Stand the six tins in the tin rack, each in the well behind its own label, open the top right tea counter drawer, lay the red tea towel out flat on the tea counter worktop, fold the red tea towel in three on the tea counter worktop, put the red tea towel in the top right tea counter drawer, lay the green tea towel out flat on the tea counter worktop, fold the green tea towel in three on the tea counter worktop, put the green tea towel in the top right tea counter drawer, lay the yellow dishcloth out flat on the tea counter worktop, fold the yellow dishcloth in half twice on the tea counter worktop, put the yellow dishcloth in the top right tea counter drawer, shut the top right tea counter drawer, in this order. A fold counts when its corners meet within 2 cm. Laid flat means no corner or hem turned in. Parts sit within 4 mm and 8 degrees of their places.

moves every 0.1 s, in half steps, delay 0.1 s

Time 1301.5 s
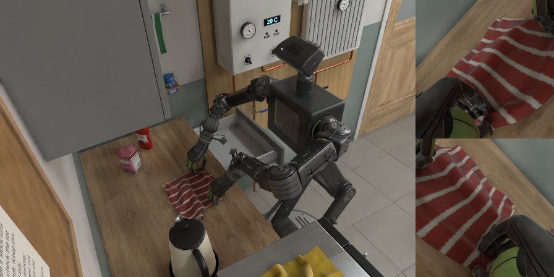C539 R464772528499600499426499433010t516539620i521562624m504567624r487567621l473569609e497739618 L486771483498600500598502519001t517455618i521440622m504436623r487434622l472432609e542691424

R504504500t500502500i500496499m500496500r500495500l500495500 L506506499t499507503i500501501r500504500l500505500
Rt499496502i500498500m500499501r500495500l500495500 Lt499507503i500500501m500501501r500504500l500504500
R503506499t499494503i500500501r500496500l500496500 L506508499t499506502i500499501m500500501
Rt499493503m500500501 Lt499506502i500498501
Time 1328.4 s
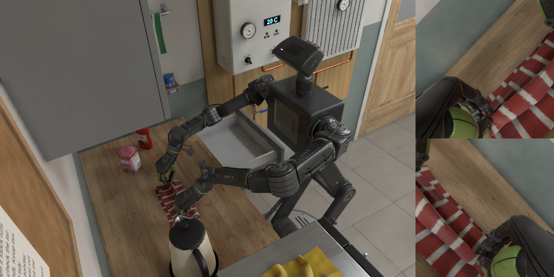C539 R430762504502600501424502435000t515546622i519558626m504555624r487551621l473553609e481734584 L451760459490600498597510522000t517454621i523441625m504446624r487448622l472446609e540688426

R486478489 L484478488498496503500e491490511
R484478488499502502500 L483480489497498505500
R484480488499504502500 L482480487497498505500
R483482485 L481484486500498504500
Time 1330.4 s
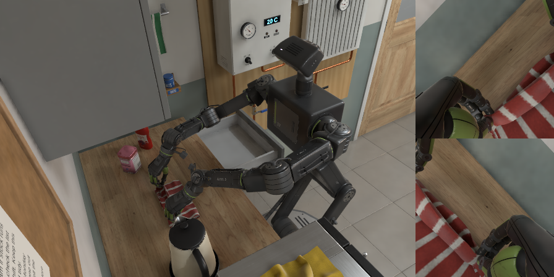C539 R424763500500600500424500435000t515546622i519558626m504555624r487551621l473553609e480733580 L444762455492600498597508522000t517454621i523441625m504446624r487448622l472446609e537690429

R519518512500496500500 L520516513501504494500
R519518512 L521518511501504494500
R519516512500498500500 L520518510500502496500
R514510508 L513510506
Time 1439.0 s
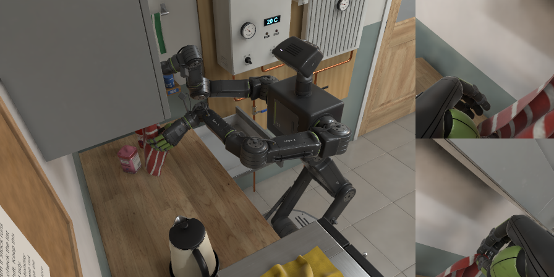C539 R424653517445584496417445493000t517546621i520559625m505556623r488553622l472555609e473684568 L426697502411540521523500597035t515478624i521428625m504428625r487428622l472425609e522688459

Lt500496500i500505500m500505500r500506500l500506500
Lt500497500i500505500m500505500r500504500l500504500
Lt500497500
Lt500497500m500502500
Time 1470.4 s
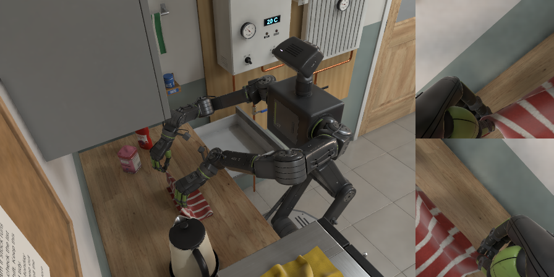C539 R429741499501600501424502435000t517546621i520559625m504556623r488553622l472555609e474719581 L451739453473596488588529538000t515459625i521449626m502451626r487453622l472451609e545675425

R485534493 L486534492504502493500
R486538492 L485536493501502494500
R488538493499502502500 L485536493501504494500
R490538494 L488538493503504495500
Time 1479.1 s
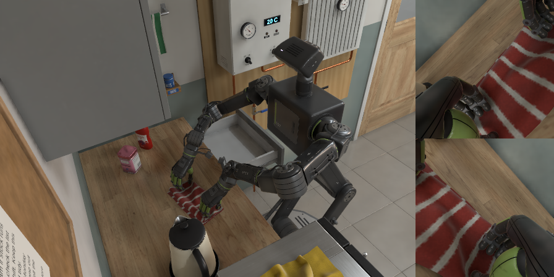C539 R448771504500600500430500429032t514524624i521570625m504570625r488571622l473573609e483735594 L478769467499600500594501533031t515476624i521430625m504430625r487429622l472427609e545687422

R502506501
L503508499
hold
R503508499m500499500r500499500l500499500 Li500501500m500501500r500502500l500501500
Rt501505500i500498500r500495500l500494500 Lt501494500i500503500r500506500l500506500
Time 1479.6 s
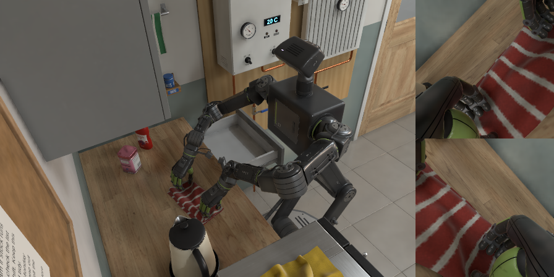C539 R448771504500600500430500428032t515524624i521570625m504570625r488571622l473573609e483736594 L478769467499600499594501533031t515476624i521430625m504430625r487430622l472428609e545687422

Rt502516496i500493498m500496499r500495500 L503506499t502484496i500508498m500504499
Rt503526492i499487497m500493498r500496500 Lt503473492i499513497m500507498
Rt503524492i499488497m500493498r500497500l500498500 Li499512497m500508498r500503500l501503500
R502504501i500492498m500494499r500497500l500498500 L503506499t501485495i500509498m500507499r500503500l501503500
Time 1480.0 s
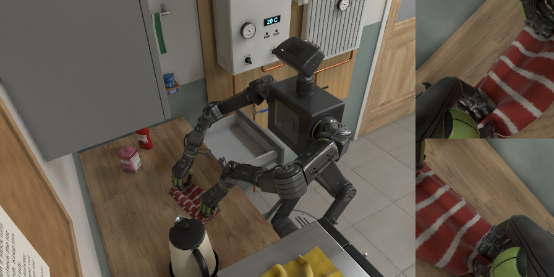C539 R448772503500600500430500428006t517542619i520561623m504565623r488565622l473567609e483736594 L477770467499600500594501533002t517455619i520441623m504436623r487436622l472434609e545688422

Ri500492498m500494499r500497500l500497500 Lt500494498m500505500r500504500l500504500
R502504504t500508497r500497500l500496500 L506506501t500498500i500504499m500503500r500503500l500503500
R501506503t499503500i500495499m500497500r500497500 Lt499502501i500502500m500502500r500504500l500503500
Rt499499501i500497500m500499501r500497500l500497500 L504506500501500498500t499505502i500501500l500503500
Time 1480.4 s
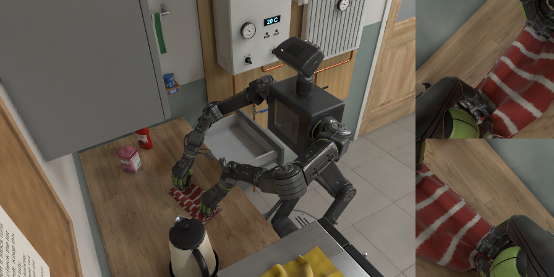C539 R449772504499600499430499428002t517544620i521561624m504561623r488562622l473563609e484736594 L477770467498600499594502533001t517456620i521441624m504438623r487440622l472438609e545688422

R501508503t498496502i500498500m500500501r500497500 L504508500t499506503i500500501m500501501
Rl500498500 Lt499505502i500498501m500500501
Rt498495502i500499500m500500501r500498500 Lt499508503i500496502m500498502r500497500l500496500
Rt499504499i500495499m500498500l500499500 Lt499504501i500497501m500498501r500501500l500501500
Rt500513495i500490497m500496499 Lt500497499i500501500m500500501r500501500l500501500
Rt501517493i499488496m500495499l500499500 Lt501487495i500506498m500503499
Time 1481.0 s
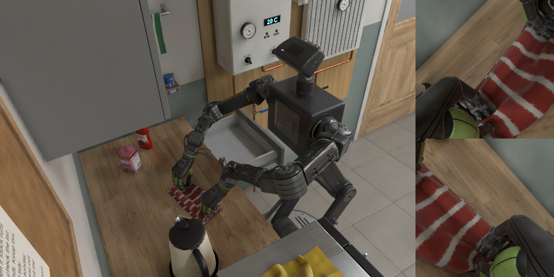C539 R449771503499600499430499428004t517541621i521560624m504560624r487559622l473560609e484736594 L477770467498600500594502533005t516460622i521442624m504439624r487441622l472439609e545688422

R502508504t501517493r500498500 Lt502480491i500510496m500505498
Ri499488496m500495499l500499500 Lt502482492r500501500l500501500
R501508503t501517492m500494498r500497499l500498500
R501508503t501517492i500487495
Ri500486495 Lt502483492i499511496m500505499
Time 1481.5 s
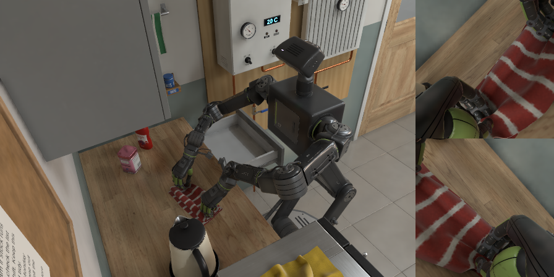C539 R449771503499600499430499428001t517543621i521559625m504559624r487556622l473558609e484736594 L477770467498600500594502533000t516456621i521442624m504441623r487443622l472441609e545688422

Rm501494498r500498500l500499500 Lr500501500l500501500
hold
Rt501518492 Lt502482492
Rm500494498
R502508504m500493498l500499500 L504506500i500512496m501505499
Ri499486495 Lr500501500
Rr500498499 L503508499l500501500
Lt502481491m500506498
R502508504t501519491 Lr500501500
Rm500493497 Li499513495
hold
R501502503l500499500 L503502502
R501492503i499485494r500499500 L502492501500500500500
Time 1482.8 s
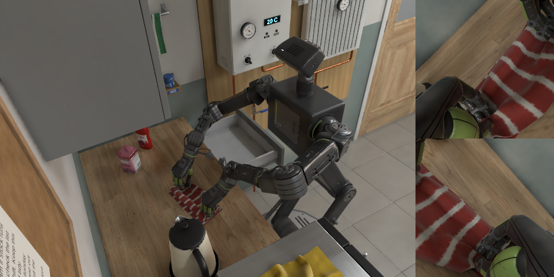C539 R449771503499600499430499428000t517543621i521559625m504558625r487555621l473556609e483736594 L478770467498600500594502533000t517456622i521442624m504441624r487445622l472443609e545688421

R500482500 L499482502499500502500
R500474500501500498500r500499500 L497474501498500503500l500501500
R501470498i499485495 L499470502497500505500
R501472498499500502500 L499472502499500506500
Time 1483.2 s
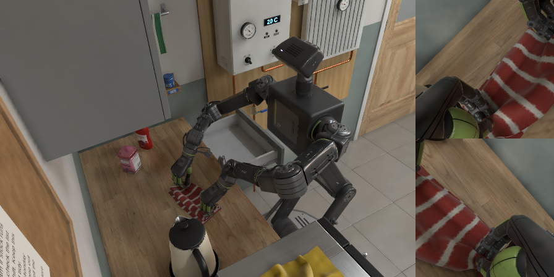C539 R448768504501600500430501428000t517544621i522559625m504558624r487554621l473555609e482734594 L477766467497600499594503533000t517456622i522442624m504442624r487445622l472444609e546686421

R500472496m501493497 L497474501497500508500r500501500
R499472497498502503500t501520491i498485494r500499500 L496474500496500510500
R499474497496500502500l500499500 L494474499497500508500e502486501
R498476499m500493497 L493474496497500508500e502486501
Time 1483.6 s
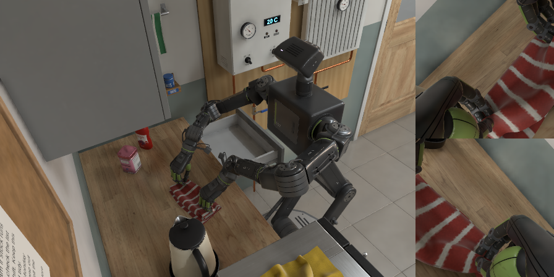C539 R448762503499600499430498429000t517544622i521559625m505557624r487553621l473555609e481732593 L475761467491600497594509533000t517456622i522442624m504442624r487446622l472444609e546683421

R498480499499500502500i499484494m500492497 L497482498499500506500e503490499
L500492500e499500502
Rr500499500 L502498501499500502500
Rl499499500
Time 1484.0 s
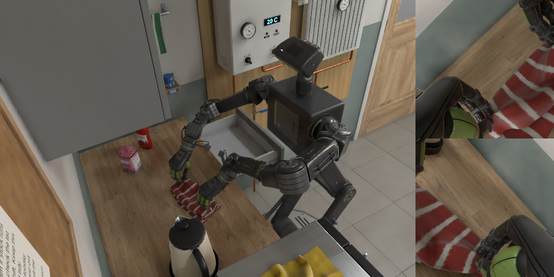C539 R447759503498600498430497429000t517544622i521559626m504557625r487553621l473554609e481731593 L474758467488599496593513533000t517456622i522442624m504442624r487446622l472444609e547682421

Rt502521490
hold
hold
R504502505 L514498508502500497500
R505506510m500492497 L523498517501502494500
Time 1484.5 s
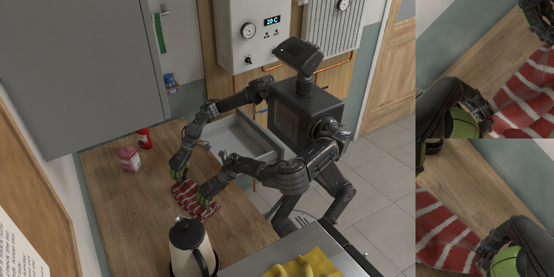C539 R447760503498600498430497429000t517544622i521559626m504557625r487552621l472553609e481731593 L474758467488599496593513533000t517456622i522442625m504442624r487446622l472444609e547682421

R504508512 L526498519501502494500
R504510512 L523498519501502494500
R505510510i499483493 L520500517501500494500
R506510509501500498500r500499500 L517502515501500494500
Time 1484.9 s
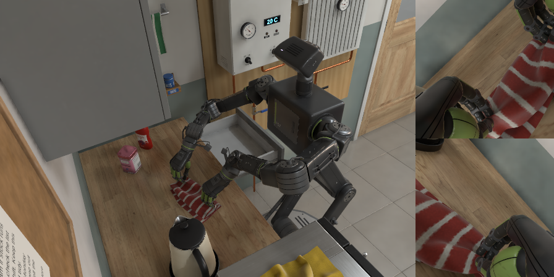C539 R448762505498600498430497429000t517544622i521559626m504557625r487552621l472553609e482732596 L479758471492600497594508532000t517456622i522442625m504442624r487446622l472444609e546682421

R505510508 L514506511503502492500
R505512508 L513512510504502490500
R505512510500498500500 L509518508504500493500e490506508
R505512510501498498500 L504522505503500495500
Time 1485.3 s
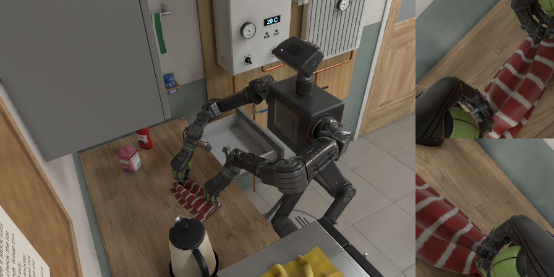C539 R448765507499600498430498429000t516544622i520559626m504557625r487551621l472553609e483733598 L482760474498600499595502531000t517456622i522442625m504442624r487446622l472444609e545682422

R505512508 L496520500500500496500
R504512505503498499500 L488518497500500496500
R501510503 L483516494
R498510499 L482516491
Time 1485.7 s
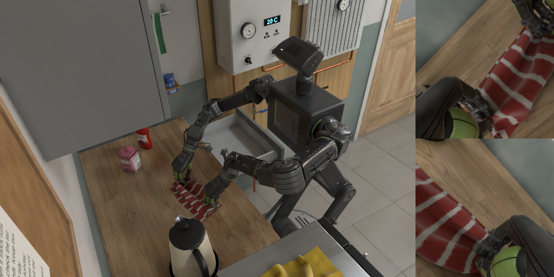C539 R449768508500600500431500428000t516544622i520559626m504557625r487551621l472553609e484734599 L480765474502600500595498532000t517456622i522442625m504442624r487446622l472444609e543685424

R495510497 L483514489
R493508496 L483510489
L490506494t501488495i499510497m500503499r500498500l500498500
Lt499502500i499502499m500499500r500494500l500494500
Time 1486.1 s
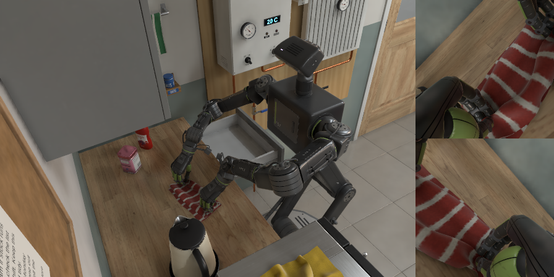C539 R447770508500600500431500428000t516544622i520559626m504557625r487551621l472553609e484734598 L476768471502600500595498532000t517456622i522442625m504442624r487446622l472444609e542687424

R502498501 Lt499512502i499497500m500496501r500492500l500493500
Lt498513503i500496501l501494500
Lt499511502i500495501
Lt500509501i500493501m500494501r500494500l500493500
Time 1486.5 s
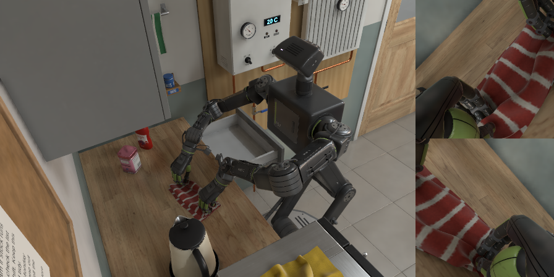C539 R447770508500600500431500427000t516544622i520559626m504557625r487551621l472553609e484734598 L476768471502600500595498532013t515467624i521439625m504438625r487438622l473436609e542687424

L503496499t500509500i500491500m500491500r500490500l500491500
L503494499t500504500i500495500m500495500r500495500l500495500
L503490499t500508500i500492500m500492500r500492500l500492500
L502484501t500505500i500496500m500496500r500496500l500496500
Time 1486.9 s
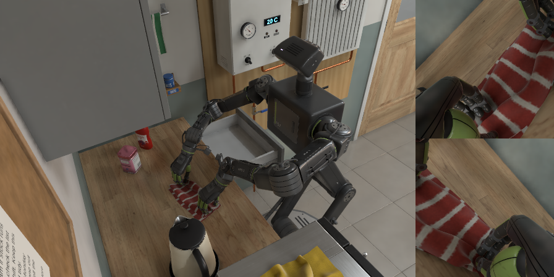C539 R447770508500600500431500428000t516544622i520559626m504557625r487551621l472553609e484734598 L476768471502600500595498532029t515475624i521431625m504431625r487430622l473428609e542687424

L502472501t500507500i500493500m500493500r500493500l500493500e504478500
L504464500i500496500m500496500l500496500
L510458504t500505500i500495500m500495500r500495500l500495500
L513456506
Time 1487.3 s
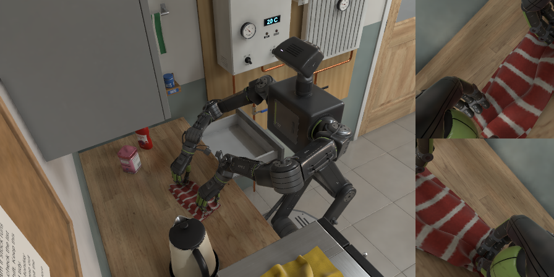C539 R447770508500600500431500428000t516544622i520559626m504557625r487551621l472553609e484735598 L476762472502600500595498532044t515482624i521423626m504423625r487423622l472421609e544682424

L511472505m500498500
L506488501
L504498500501500498500
hold
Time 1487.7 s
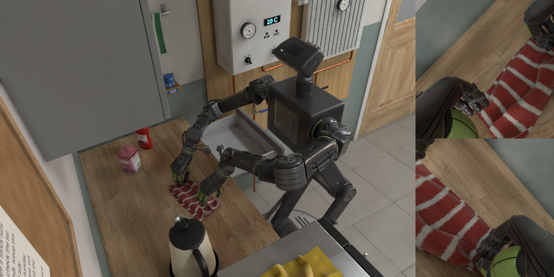C539 R447770508500600500431500428000t516544622i520559626m504557625r487551621l472553609e484735598 L478757472502600500595498532049t515485624i521421626m504421625r487421622l472419609e545680423

hold
L502498501
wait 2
L501498503
hold
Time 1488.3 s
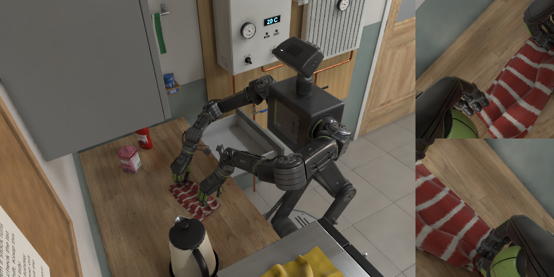C539 R447770508500600500431500427000t516544622i520559626m504557625r487551621l472553609e484735598 L478757473502600500595498532049t515485624i521421626m504421625r487421622l472419609e545680424

hold
hold
L511500505501494503500t500496500i500502500m500501500r500501500l500501500
R501498498501498498500 L520502513500488504500t501491499i500504499m500502499r500503500l500503500
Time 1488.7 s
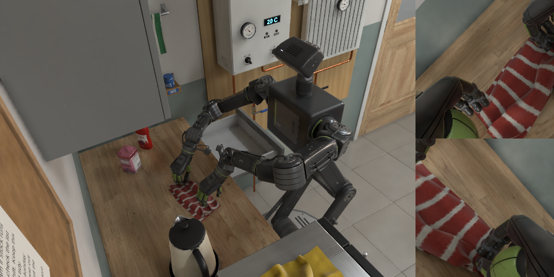C539 R447770508500600500431500428000t516544622i520559626m504557625r487551621l472553609e484735598 L478757473502600501594498533048t515484624i521421626m504421625r487421622l472419609e544680424

R501498498501496498500 L523506517497486505500t501495500i500503500m500502500
R501496498501496498500 L519510514497484505500t501488498i500507499m500504499r500504500l500504500e483502515
L515514510500484504500t500499500i500501500m500501500
R502496501503498499500 L510516506500486504500t500491498i500505499m500503499r500503500l500502500
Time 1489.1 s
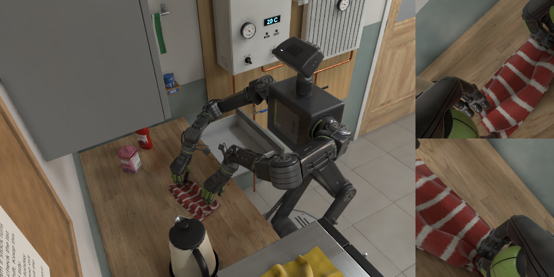C539 R447770508501600501433501426000t516544622i520559626m504557625r487551621l472553609e483734597 L482760476498600499590502544033t516474623i521428625m504425625r487425622l472423609e541681426

R502498501503496499500 L508522503498490503500t499506501i500499501m500502501
R501498498 L506526501
R501496498501498498500 L503534499
R503496499 L503538499
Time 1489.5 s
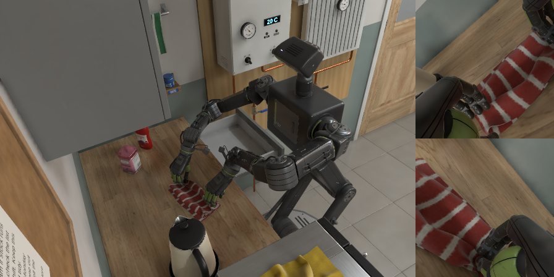C539 R447770508502600502434503425000t516544622i520559626m504557625r487551621l472553609e483734597 L482766476497600498588504548037t515479624i521427626m504426626r487427622l472424609e539686428

R503498499500498500500 L502524501
hold
L503500499
hold
Lr500499499
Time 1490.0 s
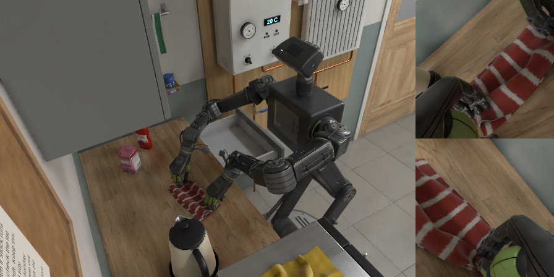C539 R447770508502600502435503424000t516544622i520559626m504557625r487551621l472553609e483734597 L482769476496600498588504548038t515480624i521427626m504427625r487427621l472424609e539688428

L503500499
L503502499
L503504499
hold
L503504499r500500501
Li500502500r500504501l500504500
L503504499t501493499i500505499m500502500r500507500l500507500
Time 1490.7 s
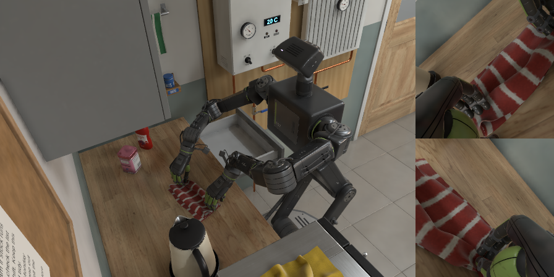C539 R447770508502600502435503424000t516544622i520559626m504557625r487551621l472553609e483734597 L482770476496600498588504548038t515480624i521427626m504427625r487426621l472424609e538689428

L501504498t501484497i500509498m500504499r500506500
L499504497t502477494i500513497m500506499l500504500
L501504498t502481495i500511498m500506499r500503500l500503500
L501504498t499507503i500498501m500502501r500501500l500501500
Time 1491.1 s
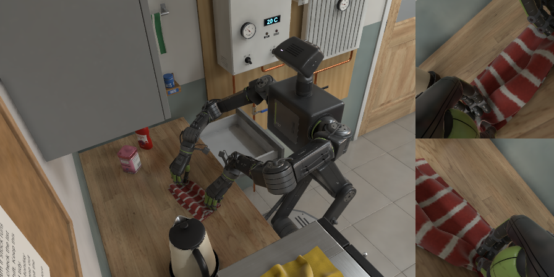C539 R447770508502600502435503424000t516544622i520559626m504557625r487551621l472553609e483734597 L481770476496600498588504548011t516461620i521438623m504432624r488433621l472431609e538689428

L501502498t499507503i500497501m500500501r500503500l500503500
L501504498t500494498i500503499m500503500r500504500l500504500
L499504497t502479492i499511497m500505499
L499504497m500505499
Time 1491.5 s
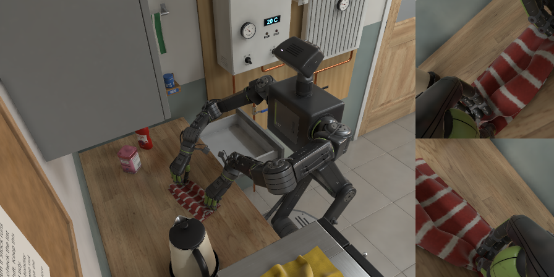C539 R447770508502600502435503424000t516544622i520559626m504557625r487551621l472553609e483734597 L481770476496600498588504548007t516460621i521440623m504435623r488437621l472435609e538689428

L499504497i500508498m500504499r500502500l500502500
Lt501487494i500509497m500504499r500502500l500503500
L499504497r500502500
Lt501486494i499510497m500504500r500502500
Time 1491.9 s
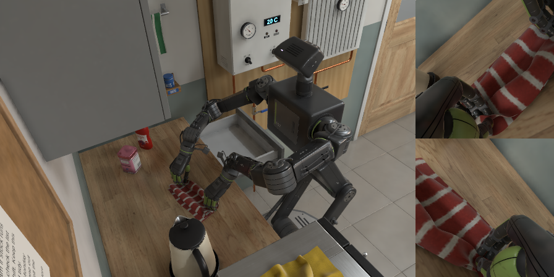C539 R447770508502600502435503424000t516544622i520559626m504557625r487551621l472553609e483734597 L480770475496600498588504547000t517456620i521442623m504439623r488440621l472438609e538689428

L499504497l500501500
L498506496t501485494m500504500l500501500
Li500511496m501504499r500501500l501502500
L502504497t502484493r500502500
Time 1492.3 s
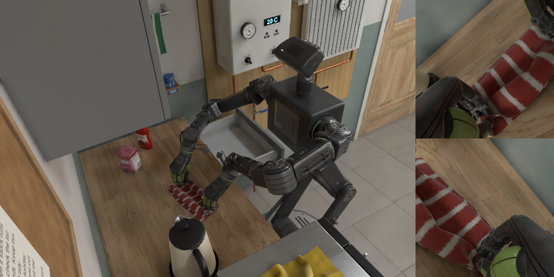C539 R447770508502600502435503424000t516544622i520559626m504557625r487551621l472553609e483734597 L479770475496600498588504548000t516456621i520442624m504440623r488442621l472440609e538689428

Li500512496m500504499l500502500
hold
Lm500504499
Lt501483492i499513496m500505499l500501500
Lr500501500
hold
Lt502481491i500513495r500502500l500501500
Lm501505498
hold
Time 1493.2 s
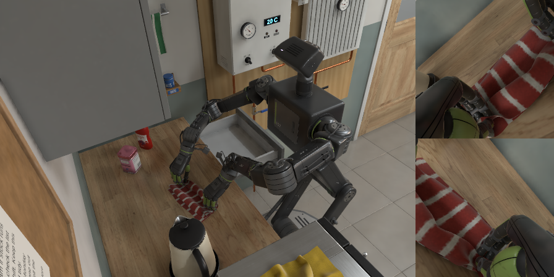C539 R447770508502600502435503424000t516544622i520559626m504557625r487551621l472553609e483734597 L479770475496600498588504547000t517456621i520443625m505442624r488446621l472443609e539689428

hold
Li500514495
R502496501 L503502499
R503486499 L501490498499502502500
R503476499501502503500 L501478498498504503500t501480491l500501500
R503472499 L499468497497504505500m500505498
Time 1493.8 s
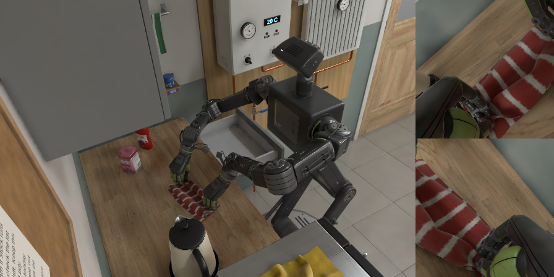C539 R447767508502600502435503424000t516544622i520559626m504557625r487551621l472553609e482733597 L479768474495600497589506546000t517456621i522443625m505443624r488446621l472444609e539688427

R504470500499502502500 L499464497497506505500
R503470502498504503500 L497466498497506508500i498515494r500501501
R505472503496504502500 L495470497496506510500e507480497
R507472504496504502500 L493470496495508511500r500501500
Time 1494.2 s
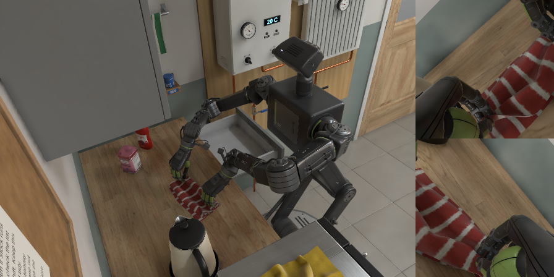C539 R447762508500600501433500426000t516544622i520559626m504557625r487551621l472553609e482731597 L477761474489599495590512542000t517455622i521442625m505443624r488447622l472444609e541684426

R507472504498506503500 L492472495494508510500
R510472504498506503500 L490474494495506508500
R510474504496504502500 L491476492496506510500
R507482504 L496484495
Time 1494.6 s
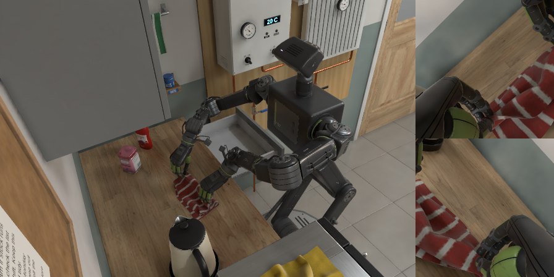C539 R448756509498600498430497428000t516544622i520559626m504557625r487551621l472553609e482730599 L475756472482598492591520537000t517455622i521442625m505443624r488447621l472444609e543681425

hold
hold
hold
hold
hold
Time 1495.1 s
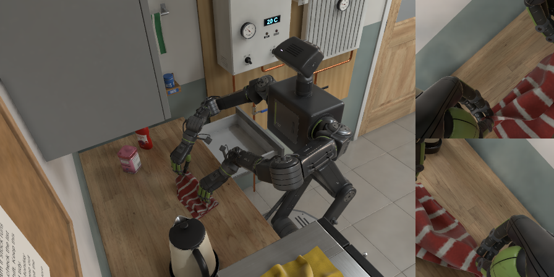C539 R448756509498600498430497429000t516544622i520559626m504557625r487551621l472553609e482730599 L474755472481598492591520536000t517455622i521442625m504443624r488447621l472445609e543681425

Lm500505498
hold
hold
Ll500501500
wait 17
R511504505 L502500501
R520512510e505498515 L503504502500502500500
R524516515500502500500e508502517 L505506503
R524514515 L506506501499502502500
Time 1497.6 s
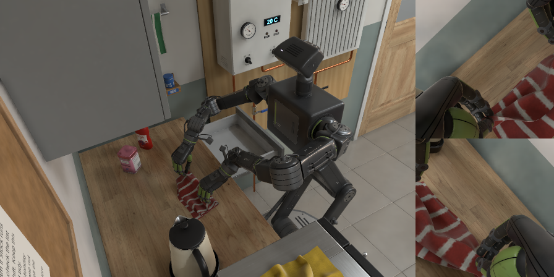C539 R451757510498600498430497429000t516544622i520559626m504557625r487551621l472553609e483730602 L474756472481598493591520536000t517455622i521442625m504443624r488447621l472445609e543682425

R522516514501502498500 L506506501499502502500
R522516514 L506506501500502500500
R522516514 L505506503500504500500
R522516514503502499500 L505506503
